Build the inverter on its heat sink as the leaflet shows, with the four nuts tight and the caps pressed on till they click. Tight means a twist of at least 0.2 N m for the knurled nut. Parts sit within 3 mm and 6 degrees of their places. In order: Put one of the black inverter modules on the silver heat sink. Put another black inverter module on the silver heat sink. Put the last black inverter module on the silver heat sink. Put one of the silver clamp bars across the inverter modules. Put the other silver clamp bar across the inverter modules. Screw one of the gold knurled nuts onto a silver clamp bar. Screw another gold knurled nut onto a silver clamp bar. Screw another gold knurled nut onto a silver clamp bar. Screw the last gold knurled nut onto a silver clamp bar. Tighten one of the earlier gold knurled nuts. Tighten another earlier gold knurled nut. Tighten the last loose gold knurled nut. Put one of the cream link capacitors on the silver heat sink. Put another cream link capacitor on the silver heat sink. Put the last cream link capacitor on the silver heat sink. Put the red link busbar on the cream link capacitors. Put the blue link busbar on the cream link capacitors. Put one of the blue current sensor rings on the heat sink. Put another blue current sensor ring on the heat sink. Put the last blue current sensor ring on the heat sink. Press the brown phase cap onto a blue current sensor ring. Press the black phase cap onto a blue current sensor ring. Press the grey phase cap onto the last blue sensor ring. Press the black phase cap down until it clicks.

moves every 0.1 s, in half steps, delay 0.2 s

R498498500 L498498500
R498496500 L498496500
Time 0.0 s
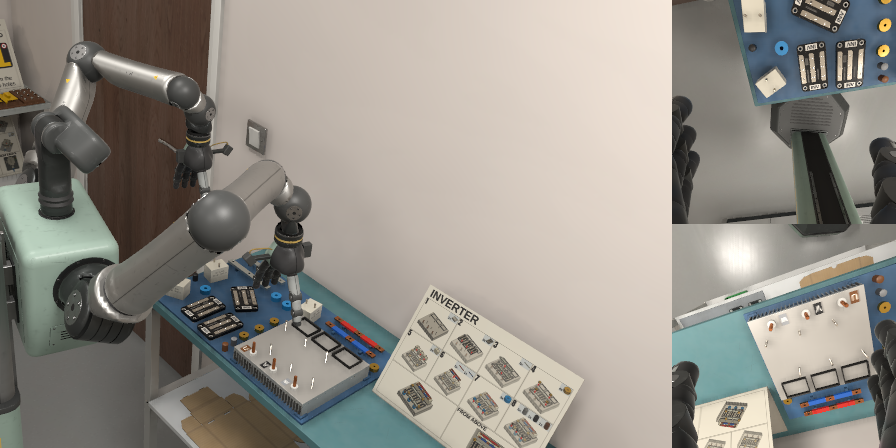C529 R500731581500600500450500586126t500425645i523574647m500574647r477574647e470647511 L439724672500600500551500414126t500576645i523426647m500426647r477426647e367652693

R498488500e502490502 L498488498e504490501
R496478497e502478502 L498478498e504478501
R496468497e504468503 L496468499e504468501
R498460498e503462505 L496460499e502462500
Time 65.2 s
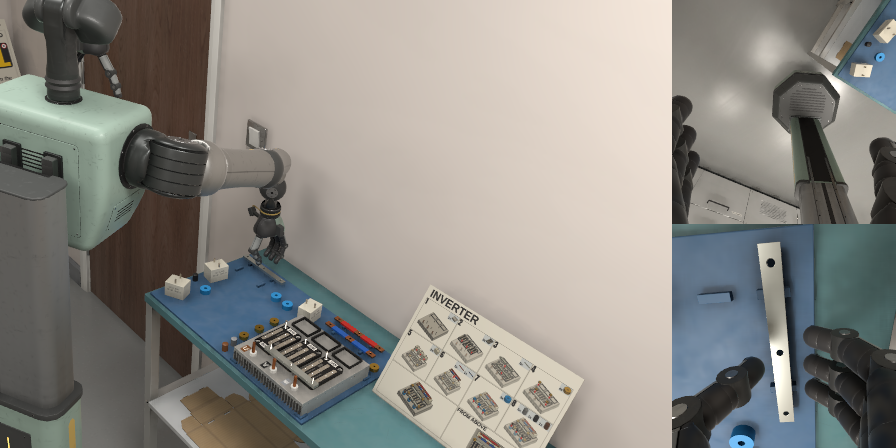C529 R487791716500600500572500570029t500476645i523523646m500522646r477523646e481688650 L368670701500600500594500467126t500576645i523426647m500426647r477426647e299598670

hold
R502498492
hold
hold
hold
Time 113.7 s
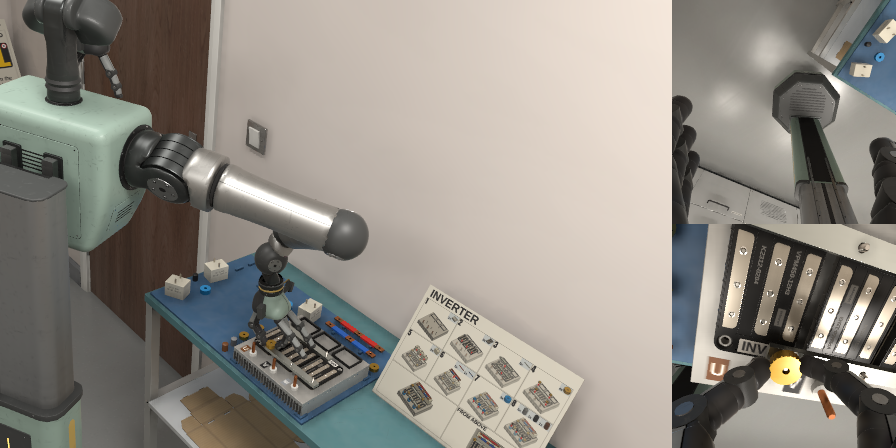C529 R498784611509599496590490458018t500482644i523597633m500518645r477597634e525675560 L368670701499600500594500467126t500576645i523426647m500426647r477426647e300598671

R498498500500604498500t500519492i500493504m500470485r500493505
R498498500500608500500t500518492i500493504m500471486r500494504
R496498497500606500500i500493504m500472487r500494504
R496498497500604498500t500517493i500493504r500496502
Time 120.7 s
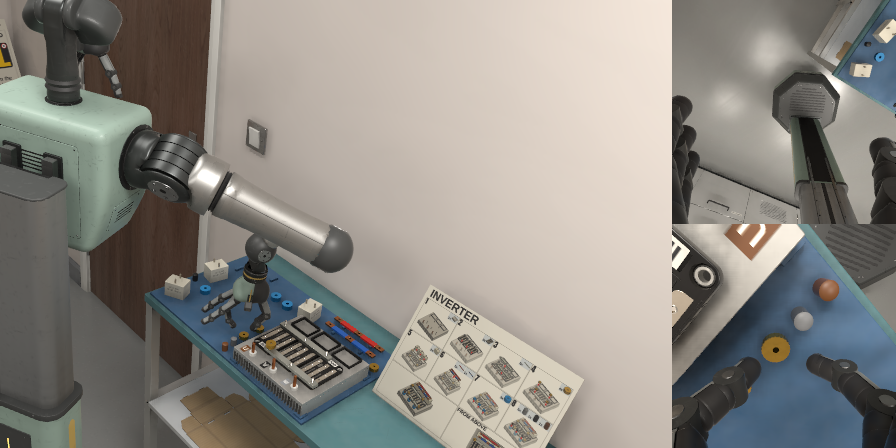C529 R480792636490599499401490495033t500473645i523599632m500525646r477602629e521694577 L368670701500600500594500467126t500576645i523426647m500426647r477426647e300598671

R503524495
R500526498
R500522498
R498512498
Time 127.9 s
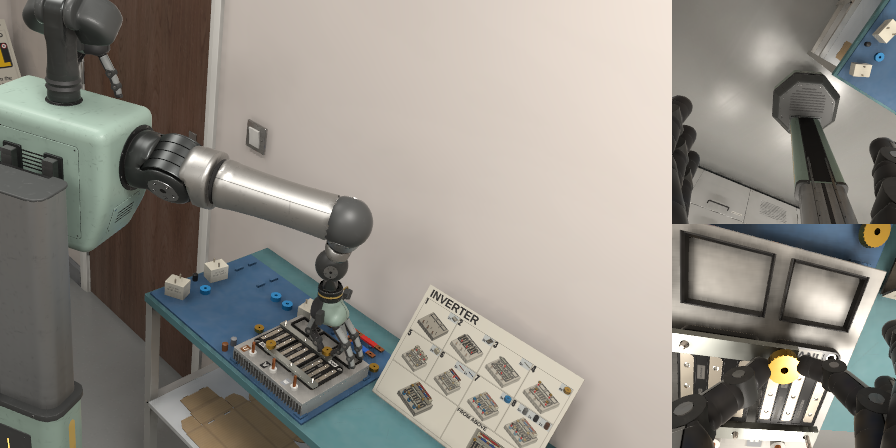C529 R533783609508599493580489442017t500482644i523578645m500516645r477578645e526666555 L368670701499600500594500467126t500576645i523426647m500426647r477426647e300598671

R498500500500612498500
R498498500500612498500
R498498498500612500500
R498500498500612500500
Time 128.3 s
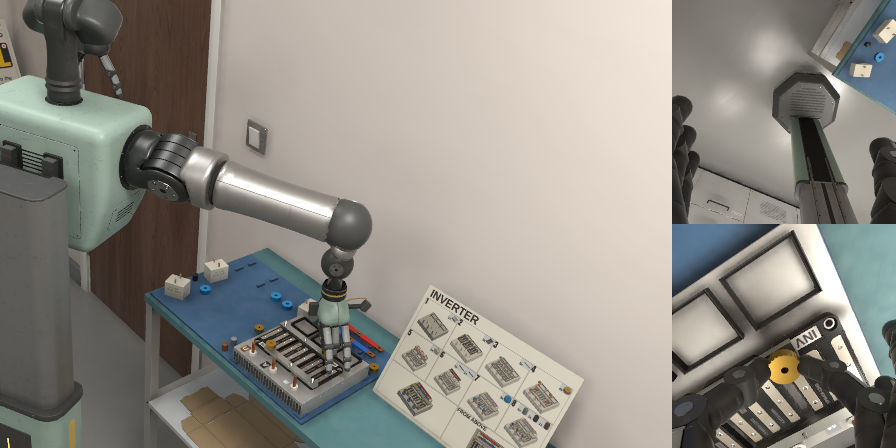C529 R533783609501599490511490401017t500482644i523578645m500517646r477578645e526668557 L368670701499600500594500467126t500576645i523426647m500426647r477426647e300598671

R496500497498610498500
R496498497498612498500
R496498497500610500500
R496498497500612500500
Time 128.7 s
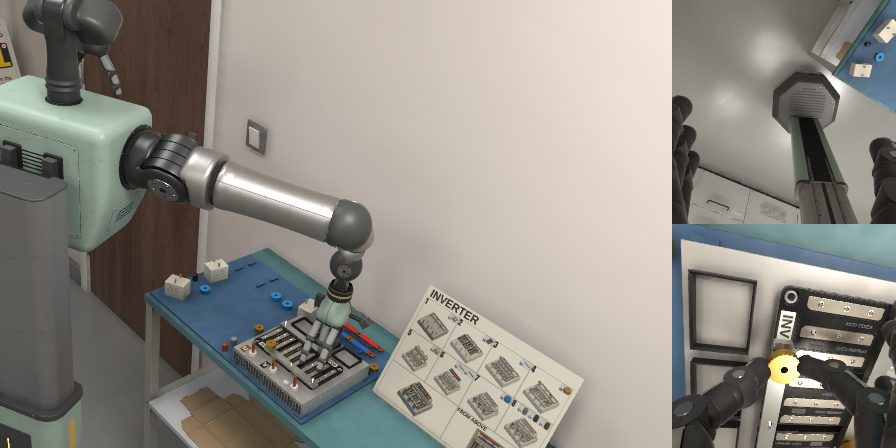C529 R533783609493599492433490427017t500482644i523578645m500516646r477578645e526668556 L368670701499600500594500467126t500576645i523426647m500426647r477426647e300598671

R495498497500612498500
R494498499500612498500
R494498499500610500500
R494498499500610500500
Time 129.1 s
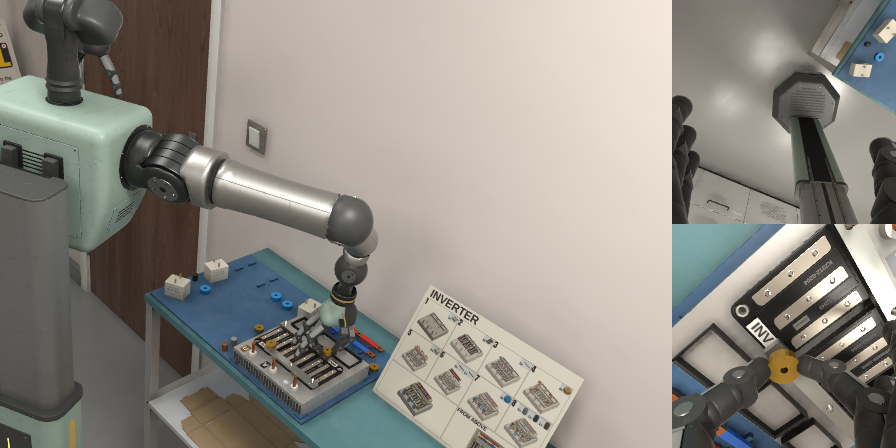C529 R533783609490599500401490503017t500482644i523578645m500516646r477578645e525663554 L368670701499600500594500467126t500576645i523426647m500426647r477426647e300598671

R494498499500612498500
R494498501502612498500
R494498501502610500500e497494487 Le504500503
R494498501500610500500
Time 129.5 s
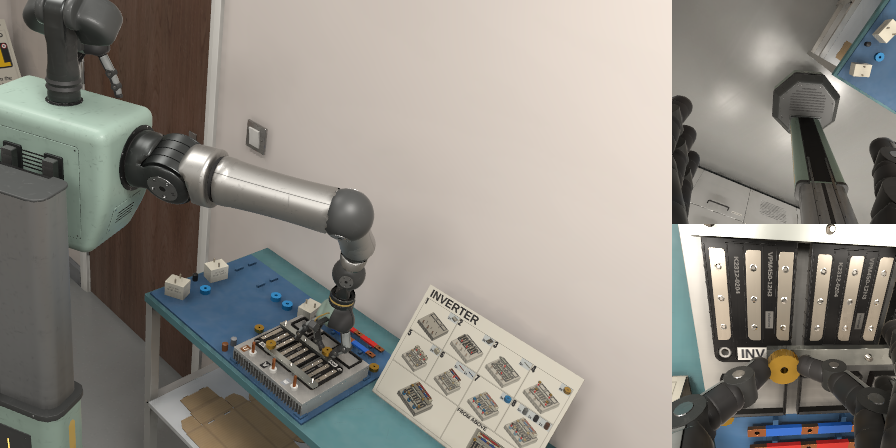C529 R533783609494599508437490577017t500482644i523578645m500516645r477578645e525659551 L368670701499600500594500467126t500576645i523426647m500426647r477426647e300598671

R496498501500612498500
R496498501500612498500
R495498503500610498500
R495498503500614498500
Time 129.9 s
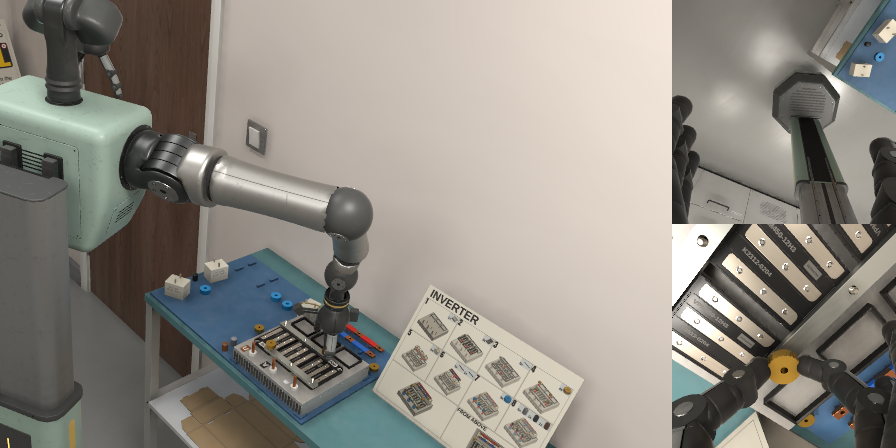C529 R533783609502600510516490598017t500482644i523578645m500516646r477578645e524658549 L368670701499600500594500467126t500576645i523426647m500426647r477426647e300598671

R498498502502614498500
R498498502502612498500
R497498504500602498500
R498498502500566498500
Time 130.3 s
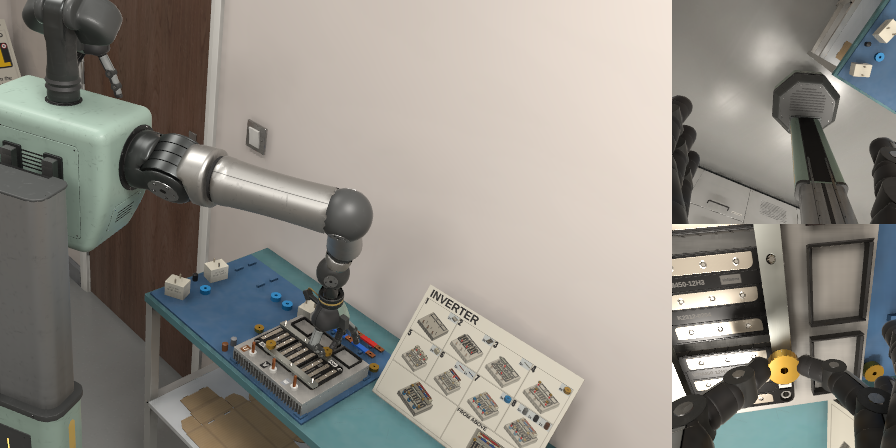C529 R533783609509599506584490553017t500482644i523578645m500516646r477578645e524660550 L368670701499600500594500467126t500576645i523426647m500426647r477426647e300598671

hold
R498498502500504500500
hold
hold
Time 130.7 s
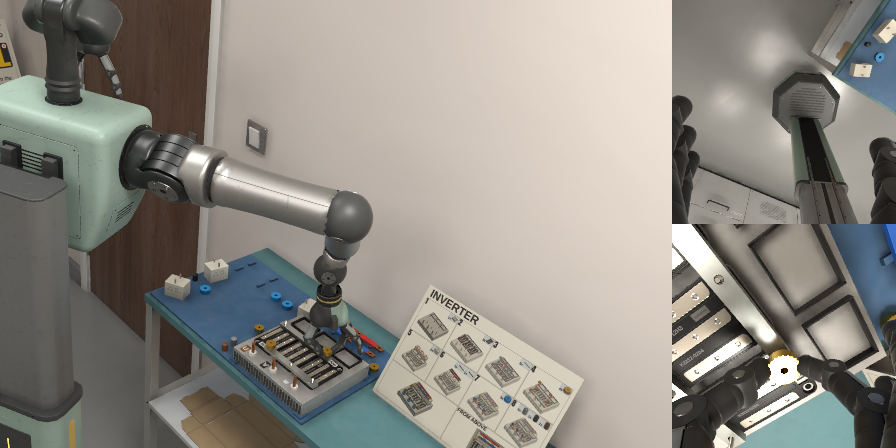C529 R533783609510599503596490526017t500482644i523578645m500517646r477578645e525661552 L368670701499600500594500467126t500576645i523426647m500426647r477426647e300598671

Rt500518492m500472486
R498498500500490500500t500506498m500490497
R498498500500452500500t500499500m500500501
R498498500500414500500m500501500
R498500498500398500500
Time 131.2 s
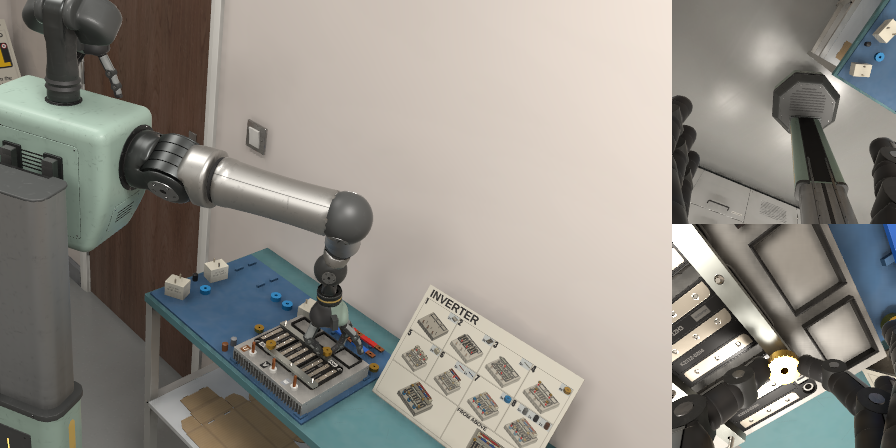C529 R533783609509600503594490533019t500481644i523578645m500517646r477578645e525660551 L368670701499600500594500467126t500576645i523426647m500426647r477426647e300598671

R499500496500394500500t500500499m500500499
R501498496500394500500t500499500m500501500
R500498498502392502500m500501500
R500498498502394502500
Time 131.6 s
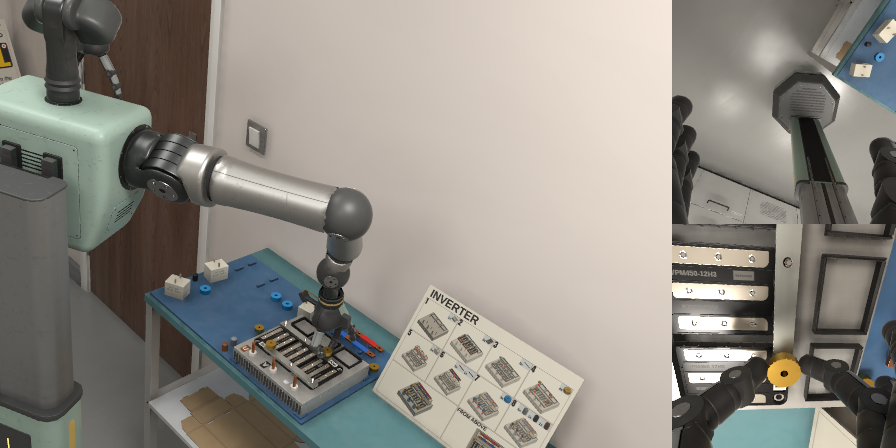C529 R532784609505599509544490589022t500479644i523578645m500519646r477578645e524658550 L368670701499600500594500467126t500576645i523426647m500426647r477426647e300598671

R500498500500394500500
R498498500500392500500
R498498500500392500500t500501499
R498498500500394500500
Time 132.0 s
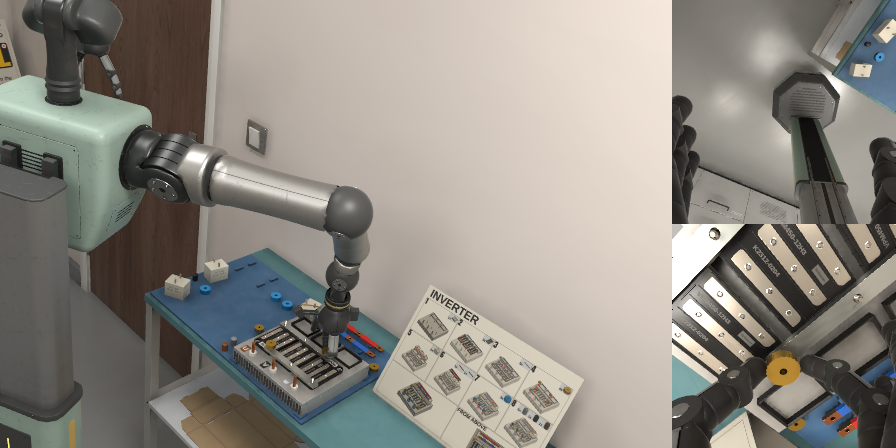C529 R533784609496599510465490593024t500478644i523578645m500520646r477578645e524658550 L368670701499600500594500467126t500576645i523426647m500426647r477426647e300598671

R498498500500394502500
R498498500500396502500
R498498502500394500500
R496498501500394500500
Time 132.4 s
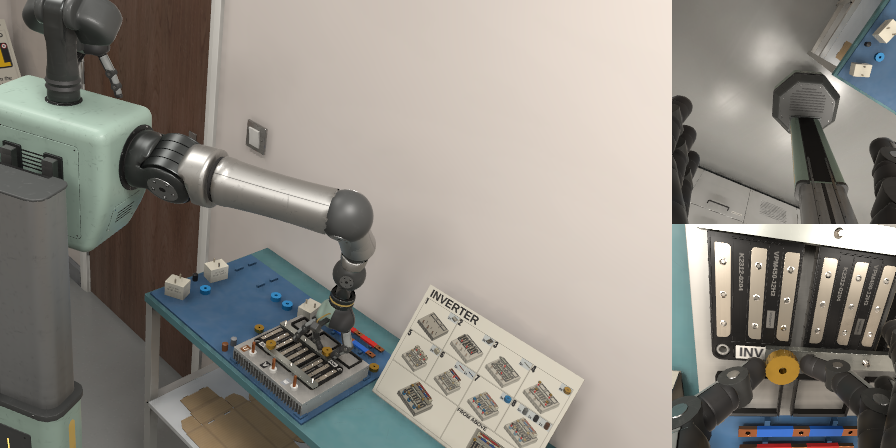C529 R533784609490599504408489539024t500478644i523578645m500520646r477578645e525662553 L368670701499600500594500467126t500576645i523426647m500426647r477426647e300598671

R496498499500394500500
R496498499500396500500
R496498499500394500500t500502500
R496496499500394500500
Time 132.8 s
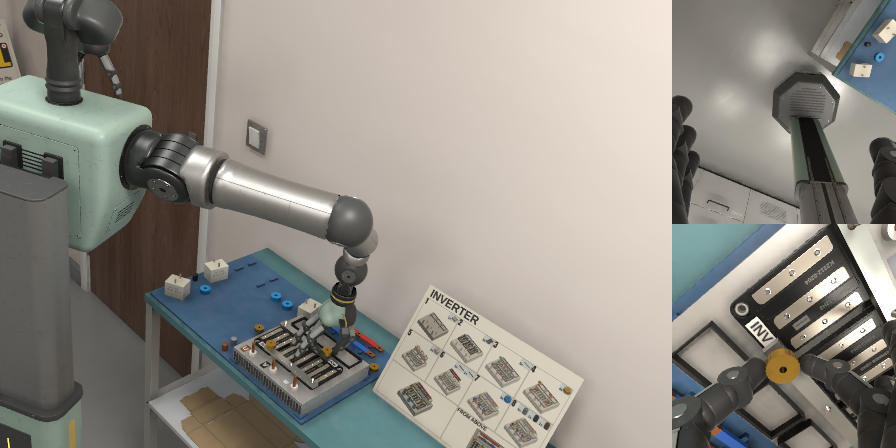C529 R533784609490599496409489460024t500478644i523578645m500520646r477578645e526666556 L368670701499600500594500467126t500576645i523426647m500426647r477426647e300598671

R496496499500394500500
R496498499500394500500
R496498497500396500500
R496498497500394500500
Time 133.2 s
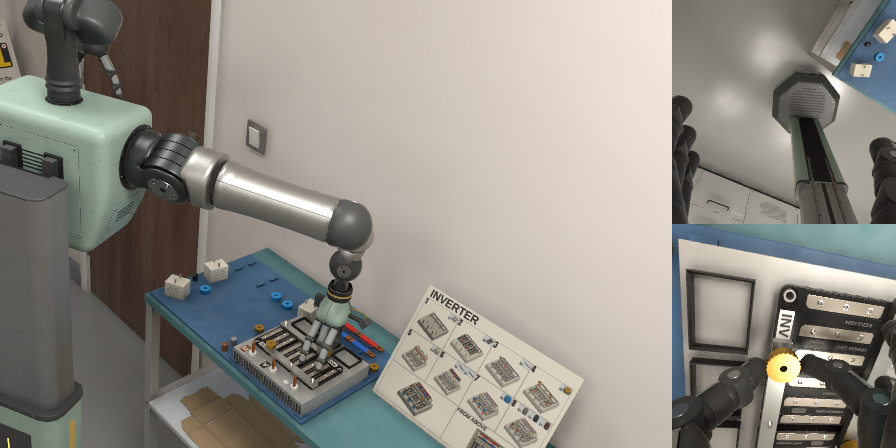C529 R533783609496599490466490406023t500479644i523578645m500520646r477578645e526669557 L368670701499600500594500467126t500576645i523426647m500426647r477426647e300598671

R498498498500394502500
R496498497500394502500
R496498497500404500500t500498501i500525484r500524484
R498498498500438500500
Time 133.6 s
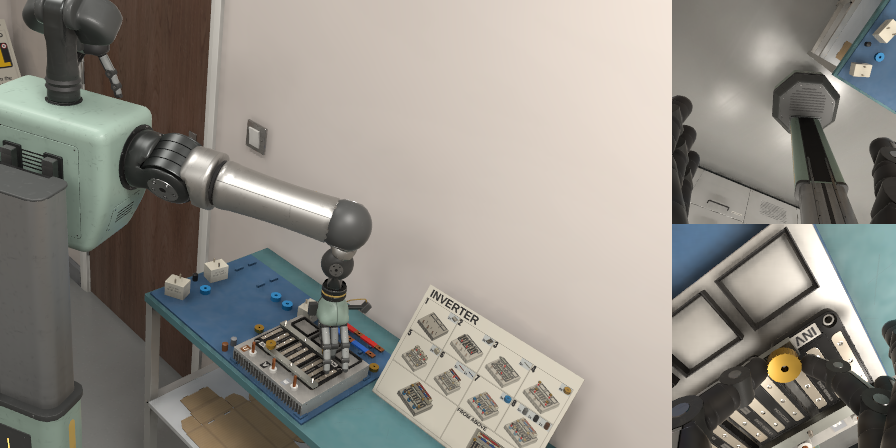C529 R533783609504599490544490411023t500479644i523578645m500520646r477578645e526668556 L368670701499600500594500467126t500576645i523426647m500426647r477426647e300598671

R498498500500478500500t500508498i500516489m500486495r500517489
Rt500518493i500502498m500472487r500500501
Rt500524489i500495504m500465481r500495504
Ri500495504r500494505
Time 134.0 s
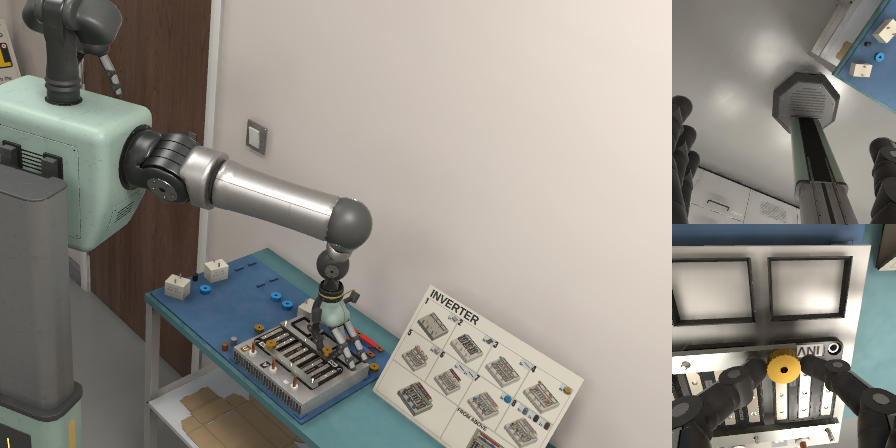C529 R533784609508599493574489434020t500480644i523599632m500517645r477600631e526667556 L368670701499600500594500467126t500576645i523426647m500426647r477426647e300598671

R496496499500508500500i500496503m500466482r500493505
R496496499500546498500i500497502r500493504
R498498500500586498500t500521491i500497502r500493504
R498498500500604498500m500467483r500493504
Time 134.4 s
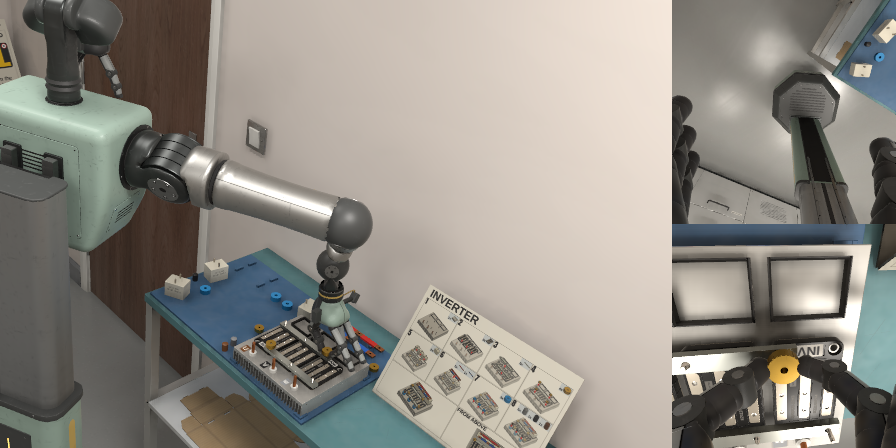C529 R533784609507599492569489429017t500481643i523592638m500516645r477592637e526667556 L368670701499600500594500467126t500576645i523426647m500426647r477426647e300598671

R498496500500604498500t500520491i500497502m500468483r500493504
R498498500500606500500r500493504
R496498499500608500500t500519492m500469484r500493503
R496498497500608498500r500495502
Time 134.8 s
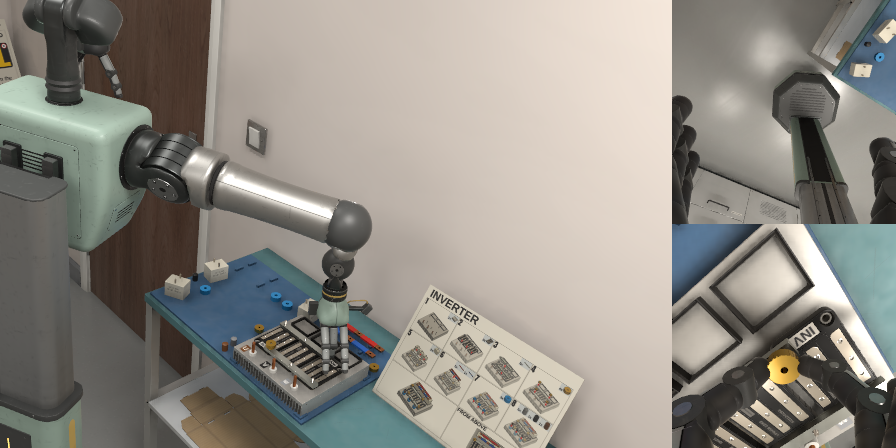C529 R533784609500599489500489401017t500481643i523589640m500517645r477584642e526669557 L368670701499600500594500467126t500576645i523426647m500426647r477426647e300598671

R496498497500606498500
R496498497500606498500
R496498497500608500500m500470485
R496498499500606500500
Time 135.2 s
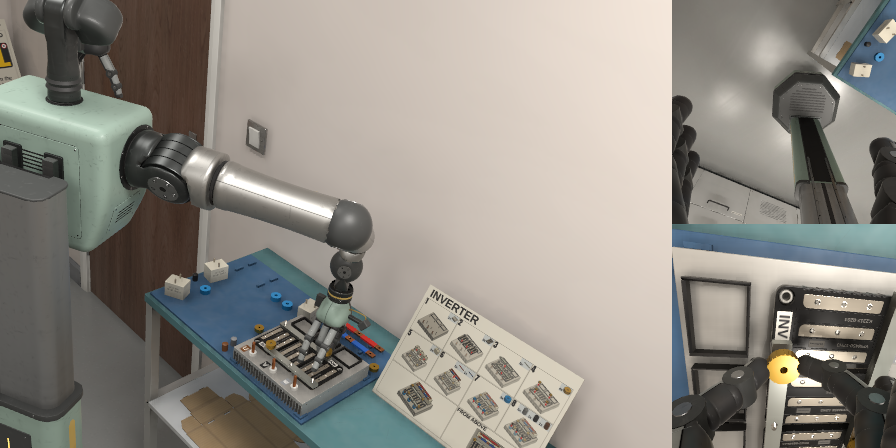C529 R533784609492599493427490432017t500481644i523587641m500516645r477578644e526667556 L368670701499600500594500467126t500576645i523426647m500426647r477426647e300598671

R496498499500606500500t500519492m500472486
R496498497500606498500
R496498499500606498500t500518493m500473487
R496498499500608500500
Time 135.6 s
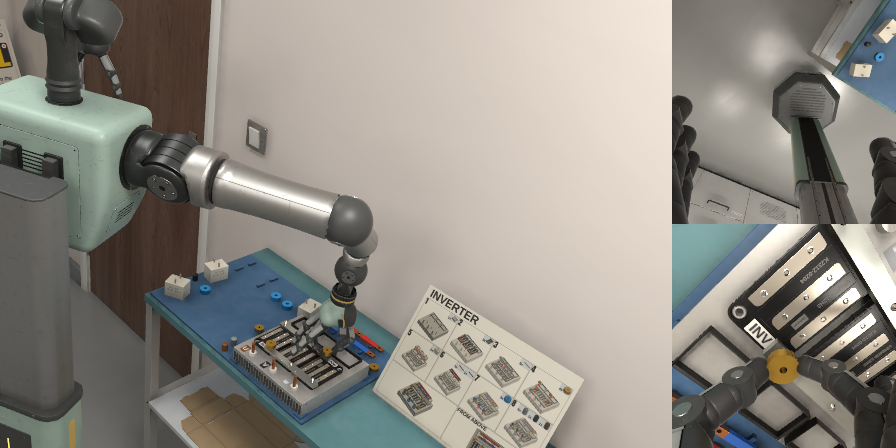C529 R533784609489599501401489506017t500481644i523587641m500516645r477578645e525663553 L368670701499600500594500467126t500576645i523426647m500426647r477426647e300598671

R496498499500608500500e497490487 Le502500500
R496498499500606498500
R496498499500608498500t500517493m500474488
R494498499502608500500
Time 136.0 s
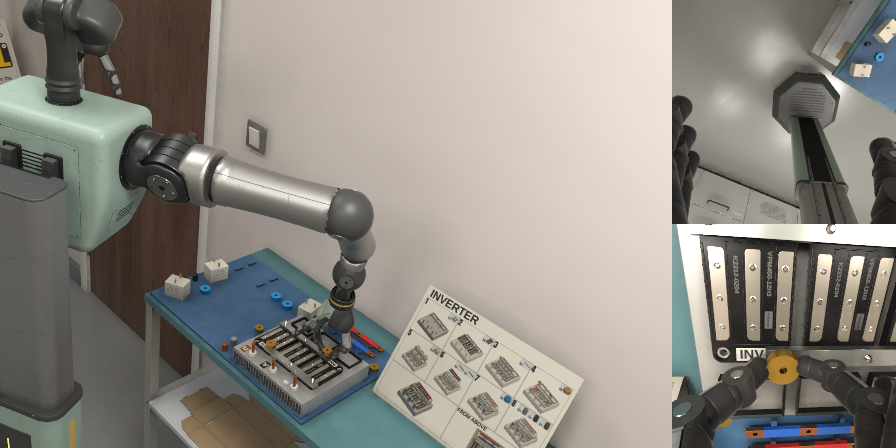C529 R533784609493599508436490576018t500480644i523587641m500516645r477578645e524659551 L368670701499600500594500467126t500576645i523426647m500426647r477426647e300598671

R496498499502608500500m500476488
R496498499500606498500m500476489
R496498499500604498500t500516494
R496498499500606498500
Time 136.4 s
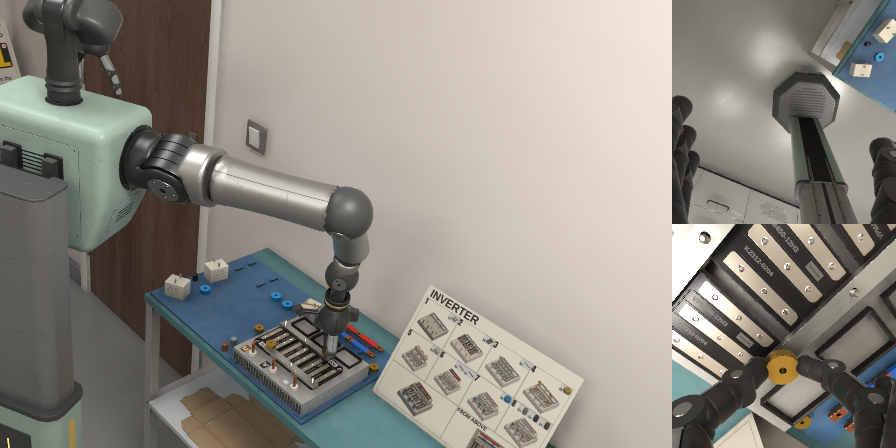C529 R533784609501599511512489599018t500480644i523587641m500516645r477578645e524658550 L368670701499600500594501467126t500576645i523426647m500426647r477426647e300598671

R496500501500606500500
R496500501500606500500
R496498501500600498500
R496498501500562498500
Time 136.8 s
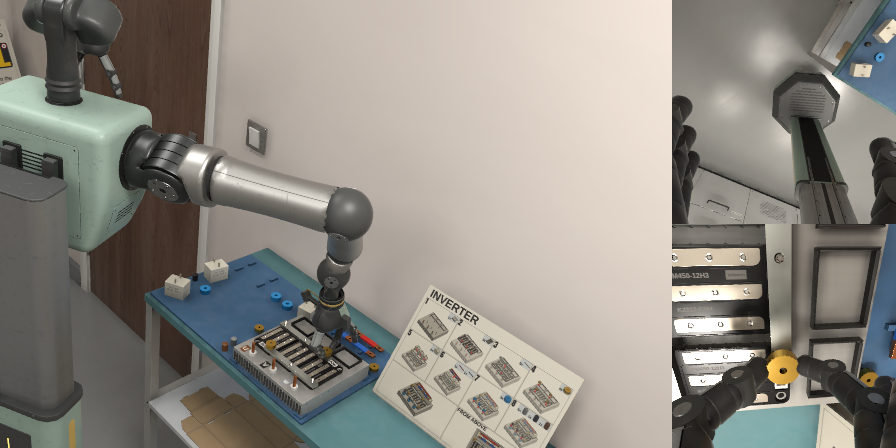C529 R533784609508599506580490560018t500480644i523587641m500516645r477578645e524660551 L368670701499600500594500467126t500576645i523426647m500426647r477426647e300598671

hold
R496498499500502500500m500477489
hold
Rt500511496m500482493
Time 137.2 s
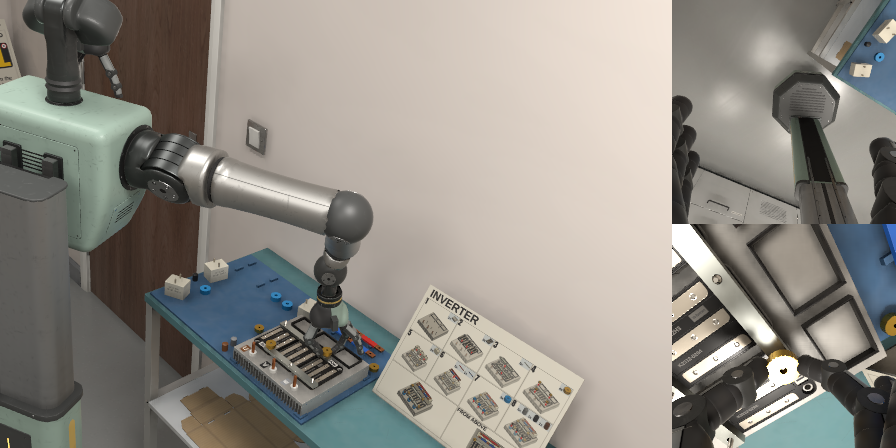C529 R533784609510599503596489526018t500481644i523587641m500516646r477578645e525661552 L368670701499600500594500467126t500576645i523426647m500426647r477426647e300598671

Rt500504499m500494498
R496498499500492500500t500499500m500499500
R498498500500454500500m500500499
R498500500500414500500t500499500m500500499
R498498498500398500500t500499500
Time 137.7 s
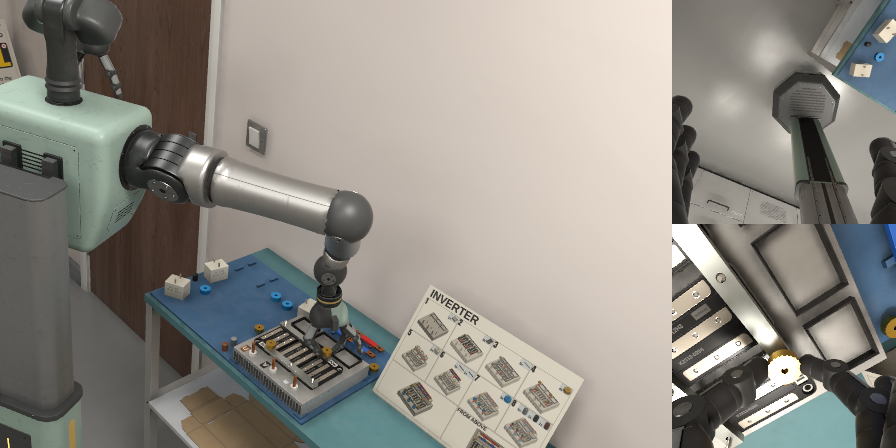C529 R533784609509599504591490541021t500480644i523587641m500519646r477578645e525660551 L368670701499600500594500467126t500576645i523426647m500426647r477426647e300598671

R499498496500394500500t500498500i500501499m500501500r500502499
R500498498500394500500
R500498498500394500500
R500498498500394500500
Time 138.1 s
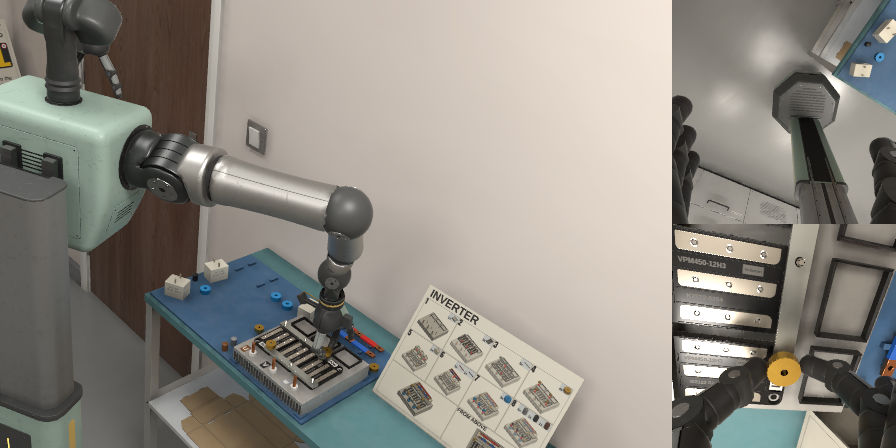C529 R532784609504599510535490593024t500478644i523588641m500519646r477579644e524658550 L368670701499600500594500467126t500576645i523426647m500426647r477426647e300598671

R498498500500394502500i500503498m500501500r500504498
R498498500500392502500i500507496r500510495
R498498500500396500500
R498498500500394500500
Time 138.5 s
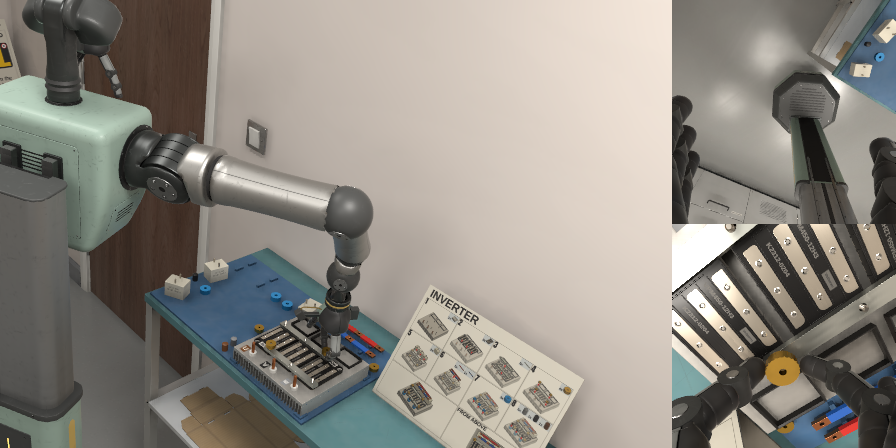C529 R533784609495599509456489589025t500477644i523591639m500520646r477583642e524658551 L368670701499600500594500467126t500576645i523426647m500426647r477426647e300598671

R498498500500394500500
R498498500500394500500
R496498499500392502500
R498496502500394502500
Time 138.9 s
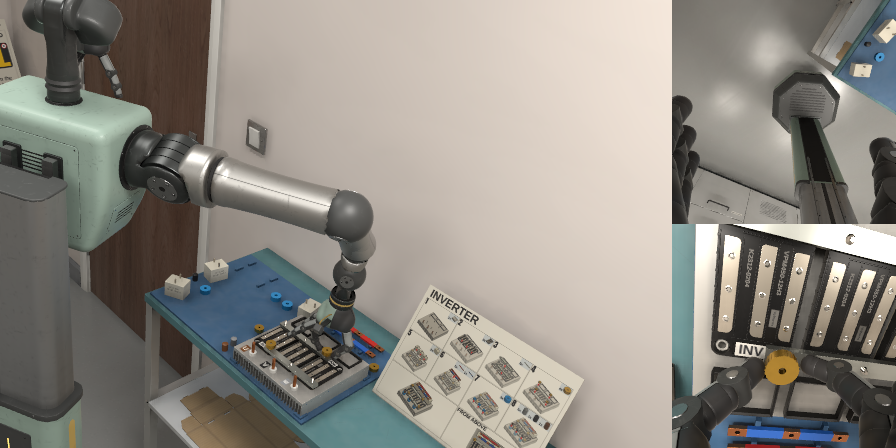C529 R533784609490599503405490529026t500477644i523594636m500520646r477589639e525662553 L368670701499600500594500467126t500576645i523426647m500426647r477426647e300598671

R498498500500394500500
R496498499500396500500t500501500
R496498499500392500500i500504497m500501500r500506496
R498498500500394500500t500500501i500505496m500501501r500508495
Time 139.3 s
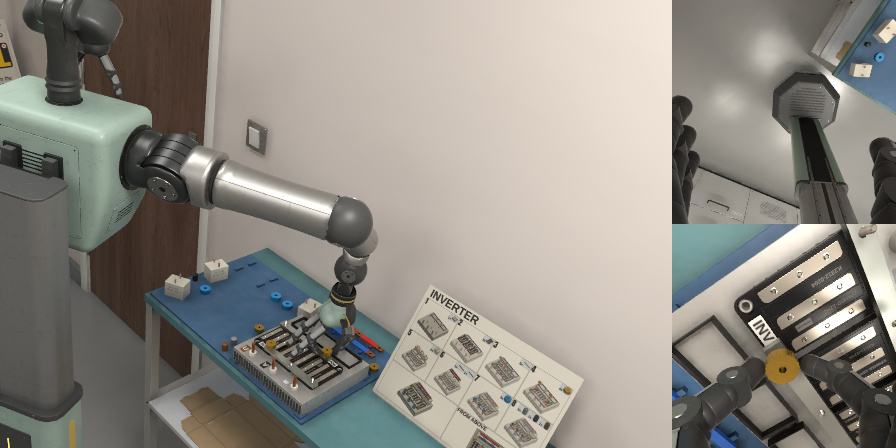C529 R533784609490599495413489452026t500477644i523594636m500520646r477589639e526667556 L368670701499600500594500467126t500576645i523426647m500426647r477426647e300598671

R496498499500392500500
R496498499500394500500i500502498r500505496
R496498499500394500500i500504497r500504497
R498498500500396500500r500504496
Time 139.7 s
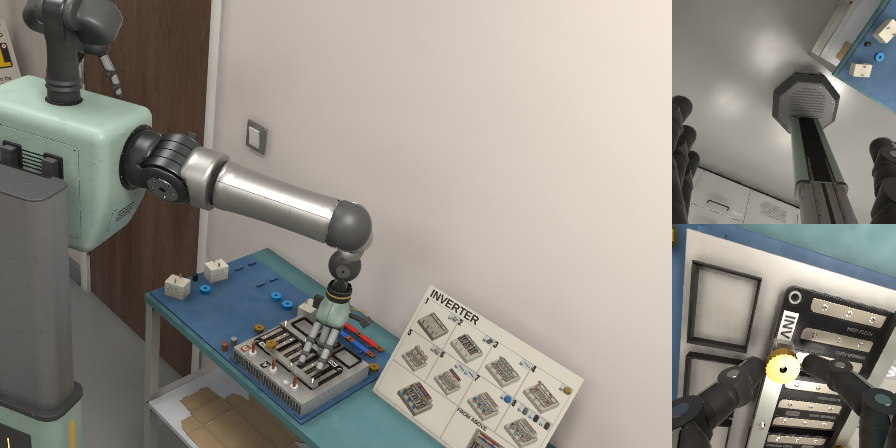C529 R533784609497599490476489403027t500477645i523598634m500521647r477597634e526669557 L368670701499600500594500467126t500576645i523426647m500426647r477426647e300598671

R498498498500394500500r500504497
R496498497500392502500i500502498
R493498496500402502500t500503499m500498500
R486498491498436502500i500501499
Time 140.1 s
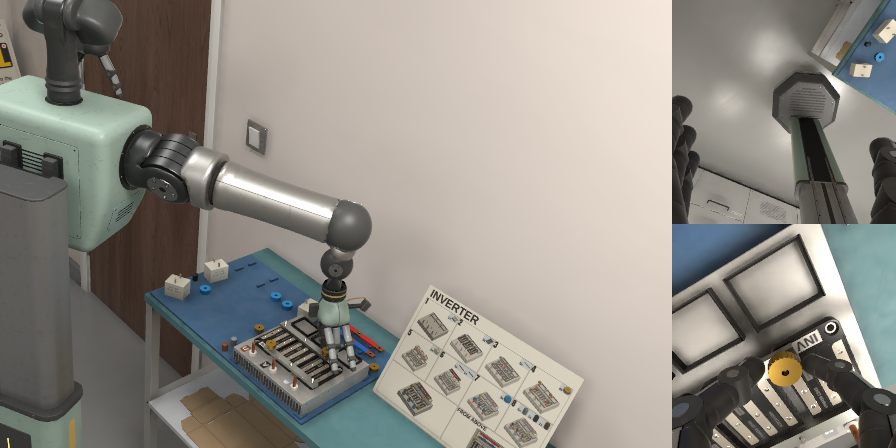C529 R534784610506599492552489415028t500476646i523601630m500521647r477602630e526668556 L368670701499600500594501467126t500576645i523426647m500426647r477426647e300598671

Rt500508498i500499501m500490497r500498501
R482498480497494504500t500517494i500494505m500477491r500496504
Rt500525489m500467483r500494505
Ri500494505m500472485r500494505
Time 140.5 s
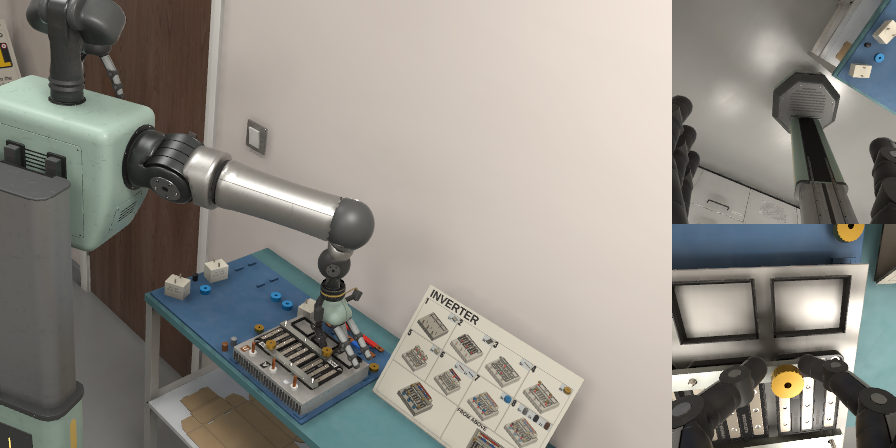C529 R535784612510599495573489432017t500479645i523600631m500514645r477600631e526667556 L369670702499600500594500467126t500576645i523426647m500426647r477426647e299598670

R484498487497506504500t500498501i500505496m500504502r500504497
R485498485497544504500t500497502
R484500487498586502500t500496502m500504502
R489500492498606500500m500501501e503512513
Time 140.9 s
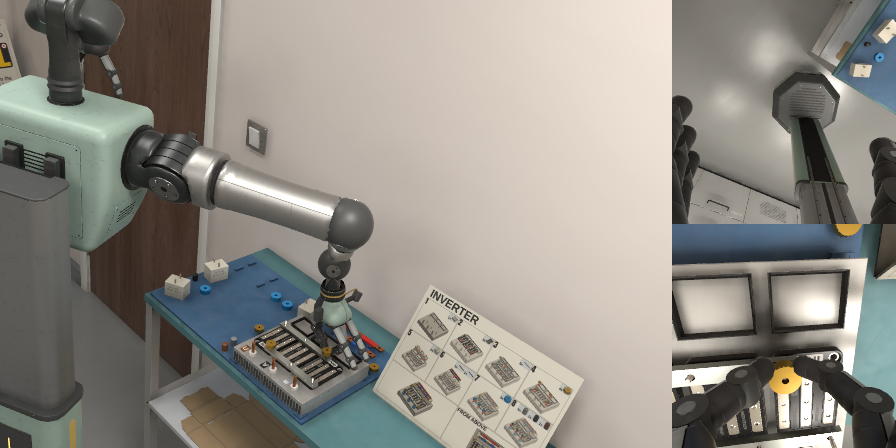C529 R534784610507599493564490424019t500482645i523601631m500518647r477601631e526667556 L369670701499600500594501467126t500576645i523426647m500426647r477426647e299598670

R497500495500610500500m500499500e503506513
R502500498500608500500t500501500
R500500498500606500500t500502500m500498499
R500500498498606500500
